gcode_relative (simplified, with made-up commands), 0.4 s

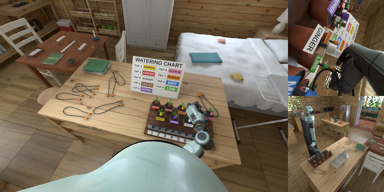R 586 -237 971, 80 -52 -30, 56 83 5, 14, tips 22 33 129, 24 80 130, 8 52 89, -13 48 80. Base. Camera 103 18 1628, 59 15 -79, 25 -97 0

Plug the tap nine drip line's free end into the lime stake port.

G91 G1 X2.5 Y-1.4 Z-0.9 A0.0 B0.0 C0.0 S14.1
